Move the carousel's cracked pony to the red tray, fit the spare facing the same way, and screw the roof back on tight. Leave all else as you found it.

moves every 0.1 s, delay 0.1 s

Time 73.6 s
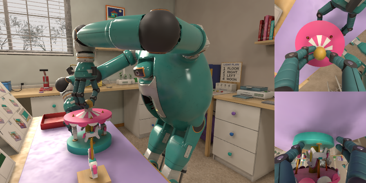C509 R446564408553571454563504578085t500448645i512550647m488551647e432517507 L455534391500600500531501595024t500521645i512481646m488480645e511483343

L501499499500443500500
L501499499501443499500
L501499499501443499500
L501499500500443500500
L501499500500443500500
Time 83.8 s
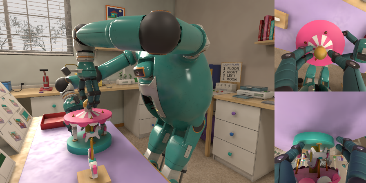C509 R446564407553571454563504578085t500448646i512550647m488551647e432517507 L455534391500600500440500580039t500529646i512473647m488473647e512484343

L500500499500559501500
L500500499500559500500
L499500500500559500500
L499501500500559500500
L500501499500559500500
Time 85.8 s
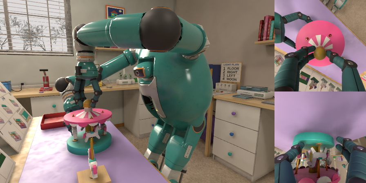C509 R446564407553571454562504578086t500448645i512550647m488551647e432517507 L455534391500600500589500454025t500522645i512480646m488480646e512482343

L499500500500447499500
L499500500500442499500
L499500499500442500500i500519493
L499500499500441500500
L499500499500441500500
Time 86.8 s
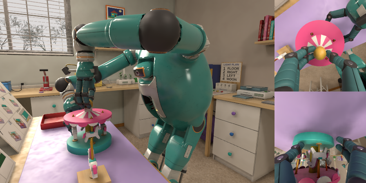C509 R446564407553571454562504578086t500448645i512550647m488551647e432517507 L455534391500600500497500600024t500522645i512481646m488480646e511483343

L500500499500442499500
L500500499500442499500
Rt500502501 L500500499500441500500
L500500499500441500500
L500500500500442500500
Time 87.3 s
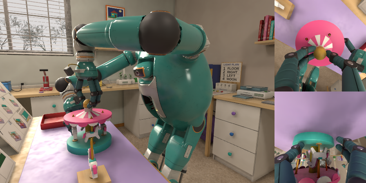C509 R446564407553571454562504578086t500448645i512550647m488551647e432517507 L455534391500600499410500543024t500522645i512481646m488480646e511484343

L500500500500442499500
L501500500501442499500
L500500500500441500500
L500500500500441500500e500498500
L500500500500442500500
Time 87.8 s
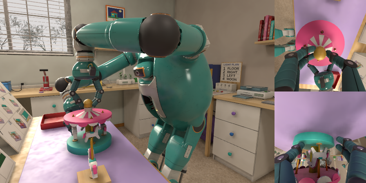C509 R446564407553571454562504578085t500448646i512550647m488551647e432517507 L455534390500600499420500440024t500522645i512481646m488480646e511485343

Rt500501501 L500500500500442500500
L500500501500441499500
L500500501501441499500
Rt500501500 L500500500500442500500
L499500500500454500500t500486495i500510497m500511497
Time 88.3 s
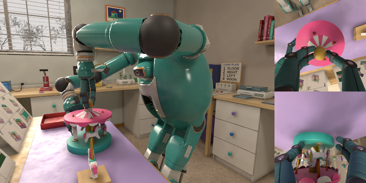C509 R446564407553571454563504578085t500448646i512550647m488551647e432517507 L455534390500600500517500401024t500522645i512481646m488480646e512485343

L499500500500474500500t500501500i500501500m500501500
L499500500500503500500t500502500i500499500m500499500
L499500500500534500500t500502500i500497500m500497500
L499500500500553500500t500502500i500496500m500496500
L499501499500559500500t500503500i500496500m500496500
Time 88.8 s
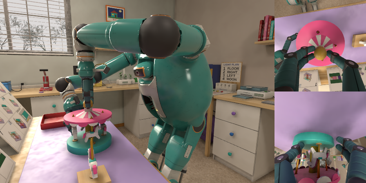C509 R446564407553571454562504578086t500448645i512550647m488551647e432517507 L455533391500600499516500401030t500525645i512479646m488478646e511485343

L499501499500559500500
L500501499500559500500t500501500i500498500m500497500
L500500500500559500500i500498500
L499500500500560500500i500498500
L499501499500560500500t500501500m500499500
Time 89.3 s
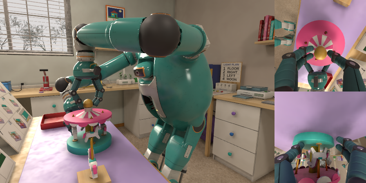C509 R446564407553571454562504578086t500448645i512550647m488551647e432517507 L455533391500600499413500451037t500528645i512474646m488474647e511485343

L499501499500559500500
L500500499500559500500e501495499
L500500500501559500500
L499500499501559500500i500499500
L499501499500559501500
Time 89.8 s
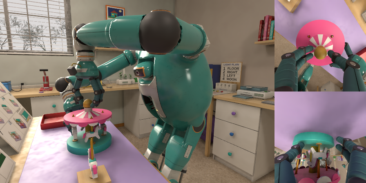C509 R446564407553571454562504578086t500448645i512550647m488551647e432517507 L455533391500600500412500547038t500528645i512474646m488473647e511483343

L499501500500559501500
L500501500500559500500
L499500499500559500500
L499500499500560500500
Rt500501501 L500501499500560500500
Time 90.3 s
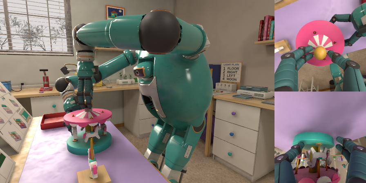C509 R446564407553571454562504578086t500448645i512550647m488551647e432517507 L455533391500600500502500600038t500528645i512473646m488473647e511483343

L500501500500559500500
L499501499501559500500
L499500499501559500500
L499500499500559500500
L499500500500559501500e500496499
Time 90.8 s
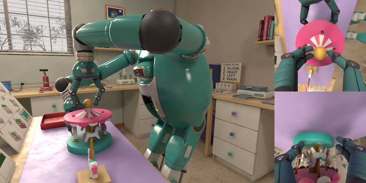C509 R446564407553571454562504578086t500448646i512550647m488551647e432517507 L455533391500600500590500543038t500528645i512473646m488473647e512483343

L500501500500559500500
L500501499500559500500
L499500499500545500500t500495500i500504500m500505500
hold
L499500499500502500500i500504500m500505500
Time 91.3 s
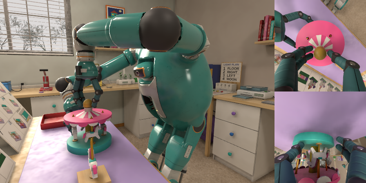C509 R446564407553571454562504578086t500448646i512550647m488551647e432517507 L455533391500600499587500451035t500526645i512474646m488475647e512482343

Lt500495500i500504500m500505500
Rt500502500 Lt500501500i500504500m500505500
L499501500i500504500m500501500
Li500504501
Li500504501
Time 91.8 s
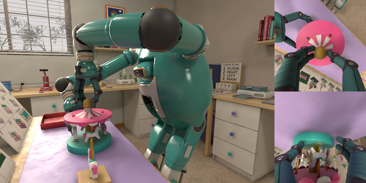C509 R446564407553571454562504578086t500448645i512550647m488551647e432517507 L455533391500600499588500453030t500526646i512479646m488479647e511482343

L500501499500496500500t500494498i500503499m500505498
L500501499500476500500t500484495i500510496m500513496
L500501499500454500500t500479493i500514494m500517495
L500500499500444499500t500482494m500516495
L499500499501442499500t500481493i500515494m500517494
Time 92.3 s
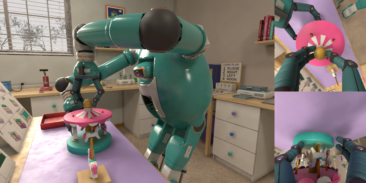C509 R446564407553571454562504578086t500448645i512550647m488551647e432517507 L455533391500600499600500496025t500522645i512481646m488481646e512482343

L499500499500442500500t500479491i500518493m500519493
L500500499500442500500t500476489i500519492m500521491
L500500499500441500500t500475489i500520492m500522491e501498500
L500500499500441499500
L500500500500442499500
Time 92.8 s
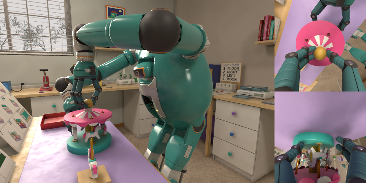C509 R446564407553571454562504578086t500448645i512550647m488551647e432517507 L455533391500600499549501587024t500522645i512482646m488481646e512483343

L500500500500442500500
L500500500500441500500
L500500500501442500500
L500500500501442500500
L500500500500442500500
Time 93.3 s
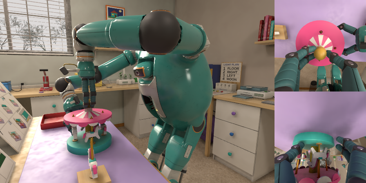C509 R446564407553571454562504578085t500448645i512550647m488551647e432517507 L455533391500600500446500584024t500522645i512482646m488481646e512483343

L500500500500441499500
Rt500502501 L500500500500441499500
L500500500500442500500e500498500
L500500500500442500500
L500500500500442500500
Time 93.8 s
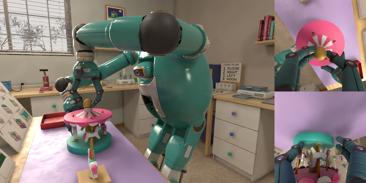C509 R446564407553571454562504578085t500448646i512550647m488551647e432517507 L455533390500600499400500490024t500522645i512482646m488481646e512484343

L499500500500442500500
L499500500500442500500
Rt500501501 L499500500501441499500
L499500500501441499500
L499500500500442500500
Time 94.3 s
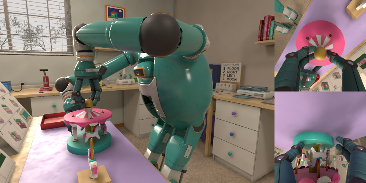C509 R446564407553571454562504578086t500448646i512550647m488551647e432517507 L455533391500600500463500407024t500522645i512482646m488481646e512485343

L499500500499442500500
L499500500500445500500t500481492i500515495m500517494
L499500500501463500500t500493498i500505498m500506498
L499500499500488500500t500501500i500499500m500499500
L499500499500519500500t500502500i500498500m500498500
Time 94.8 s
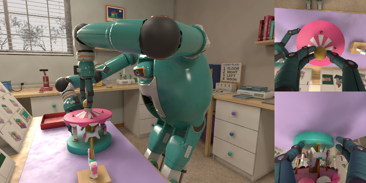C509 R446564407553571454563504578086t500448646i512550647m488551647e432517507 L455533391500600500546500411026t500524645i512481646m488480646e512486343

Rt500502500 L499500499500544500500t500503500i500497500m500497500e500495499
L499501499500556500500t500503500i500496500m500496500
L500501500500558500500t500503500m500496500
L500501500500558500500t500501500i500495500m500496500
L499500499500558500500m500497500
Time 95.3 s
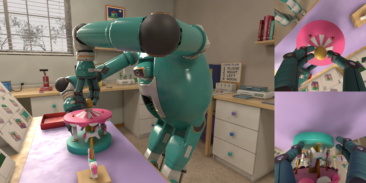C509 R446564407553571454562504578086t500448645i512550647m488551647e432517507 L455533391500600500463500407035t500528645i512477646m488476647e512485343

L499500499500558500500
L500501499500558500500
L500501500500558500500t500501500m500499500
L499500500500558501500
L499500500500558501500
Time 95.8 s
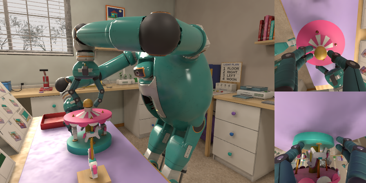C509 R446564407553571454562504578086t500448645i512550647m488551647e432517507 L455533391500600500401500490038t500528645i512473647m488473647e511484343

L499501499500558500500
L499501499500558500500
L499500499500558500500
L500500499500558500500e501495499
L500501500500558500500
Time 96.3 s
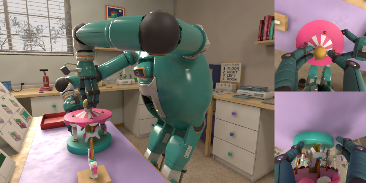C509 R446564407553571454562504578086t500448645i512550647m488551647e432517507 L455533391500600500445501583038t500528645i512473647m488473647e511484343

L500501500500558501500
L499501500501553500500t500497500i500504500m500504500
L499500499501531500500t500496500i500505500m500505500
L499500499500508500500m500505500
Lt500496500i500505500m500505500
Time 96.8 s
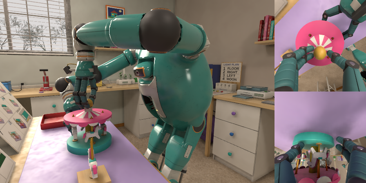C509 R446564407553571454562504578086t500448645i512550647m488551647e432517507 L455533391500600500523500597032t500526645i512476646m488476647e512483343

Lt500496500i500505500m500505500
Lt500499500i500505500m500505500
Lt500496499i500503499m500503499
L500501500500496500500t500486495i500510496m500511496
L500501500500477500500t500476490i500518493m500518493
L499501500500456500500t500473488i500520492m500520492
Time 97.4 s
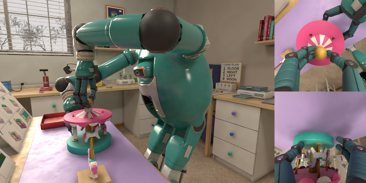C509 R446564407553571454562504578086t500448645i512550647m488551647e432517507 L455533391500600499519501598026t500523645i512480646m488480647e512483343

L499500499500446499500i500521492m500521492
L500500499501444499500
L500500499500443500500
L500500499500444500500
L500500500500444500500
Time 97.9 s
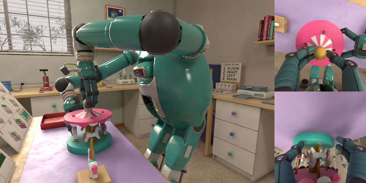C509 R446564407553571454562504578086t500448645i512550647m488551647e432517507 L455533391500600500432500573024t500522645i512481646m488481646e512484343

Rt500503501 L500500500500444500500
L500500500500444499500e500498500
L500500500500444499500
L500500500500444500500
L500500500500444500500
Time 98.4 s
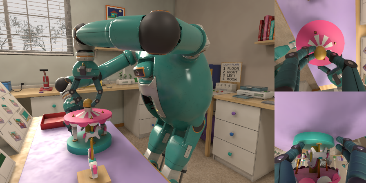C509 R446564407553571454562504578085t500448646i512550647m488551647e432517507 L455533391500600500403500477024t500522645i512481646m488481646e511484343

L500500500500443500500
L500500500500444500500
Rt500502501 L500500500500444500500
L500500500501444499500
L499500500501444499500
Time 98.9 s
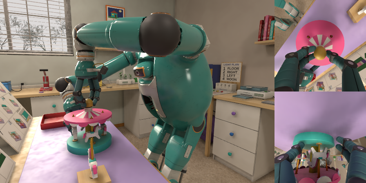C509 R446564407553571454562504578085t500448646i512550647m488551647e432517507 L455533391500600499472499404023t500522645i512481646m488481646e512485343

Rt500502500 L499500500500447500500
L499498500500467500500
L500495500500488500500
hold
L499499499
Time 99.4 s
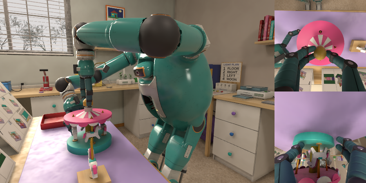C509 R446564407553571454562504578086t500448645i512550647m488551647e432517507 L455532391500600500542500409023t500522645i512481646m488481646e511485343

L499500499
hold
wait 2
R500505502 L500497499
R500499502 L502493498
R498489504 L510490492
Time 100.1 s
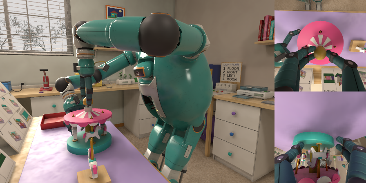C509 R446564407553571454562503578086t500447645i512550647m488551647e432517507 L455531391500600500542500409023t500522645i512481646m488481646e511484343

R494478506 L520491486
R488467510502500500500t500499500 L532496479
R484462514503500502500t500503500i500496500m500496500 L541503474e547491480
R486458516507500508500t500511500i500489500m500489500 L542512473e551492482
R491457517512500515500i500489500m500489500 L538520475
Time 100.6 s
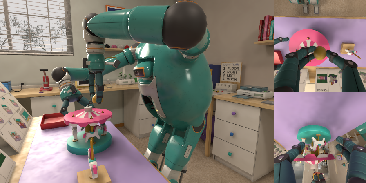C509 R441551412553573457563500578084t500449646i512550647m488550647e428510510 L468528382499600499542500409023t500522645i512481646m488481646e526481336

R496457515516500520500t500509500i500488500m500488500e487448494 L533530478
R500458512518502521500t500505500i500495500m500495500e491446485 L528538481
R505467504517508518500i500495500m500495500e497456479 L527543483
R509478495514516513500t500500499i500499500m500499500e501468475 L526544483
R513488485510523508500t500507499i500493499m500493499 L522544485
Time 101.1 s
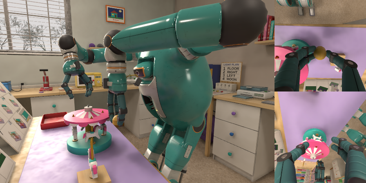C509 R439530419523595479567500574059t500461646i512537647m488537647e422485506 L486545370500600500542500409023t500522645i512481646m488481646e549481331

R515496478507529505500t500503500i500498500m500498500 L518544488
R515499475505531503500t500508499i500494499m500494499 L510538493
R515500475505531503500t500499500i500501500m500501500 L504532498
R515500475506531502500t500499500 L501523500
R516499474506532501500 L500514500
